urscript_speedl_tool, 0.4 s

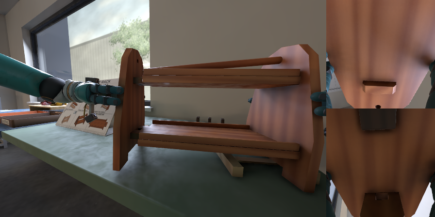R 266 10 253, -99 -2 12, -12 1 -99, 126, tips 0 -79 143, 12 83 141, -12 77 144. L -83 -3 294, 99 8 -12, 12 1 99, 126, tips 0 80 143, 12 -81 142, -12 -76 145. Base. Head 14 6. Camera 161, 0 10 100, 100 0 0

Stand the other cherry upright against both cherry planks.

speedl(in_tool([-0.005, 0.000, 0.010, 0.00, 0.03, -0.01]), a=5) # right
rq_move(0) # right
set_thumb([0.000, 0.000, 0.000]) # right
set_index([0.000, 0.000, 0.000]) # right
set_middle([0.000, 0.000, 0.000]) # right
speedl(in_tool([0.013, -0.001, 0.011, 0.00, -0.04, 0.01]), a=5) # left
rq_move(0) # left
set_thumb([0.000, 0.000, 0.000]) # left
set_index([0.000, 0.000, 0.000]) # left
set_middle([0.000, 0.000, 0.000]) # left
set_base([0.000, 0.000, 0.000])
set_head([0.00, 0.00])
